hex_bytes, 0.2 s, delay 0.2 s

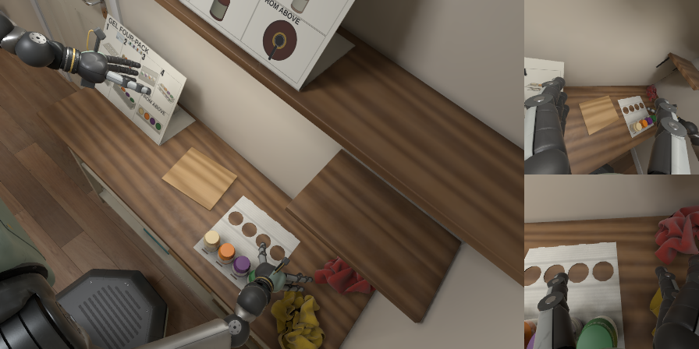R 240 1016 275, 48 62 62, 79 0 -62, 126, tips 0 -76 145, 23 102 129, 0 73 147, -23 103 129. L -220 696 664, 86 46 20, 41 -42 -81, 126, tips 0 76 145, 23 -74 147, 0 -74 147, -23 -74 147. Base. Camera 1105, 15 86 50, 98 -17 0

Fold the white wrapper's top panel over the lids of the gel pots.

7E37FE8868047327FE00080083B8028008008008007D88018008008007FF807800800800800000800800800800800800800800800800800800800800800
